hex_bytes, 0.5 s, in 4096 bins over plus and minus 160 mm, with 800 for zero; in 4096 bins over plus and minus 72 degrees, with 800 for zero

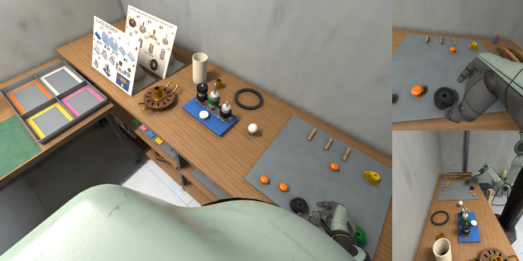R 404 691 134, -17 91 39, 92 0 40, 46, tips 19 12 149, 19 101 150, 8 53 89, -13 48 79. Base. Camera 767, 0 82 57, 100 0 0

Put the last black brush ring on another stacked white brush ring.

8237FFA45800800800ACA80385180080279D80080080080B7FF800817800800800
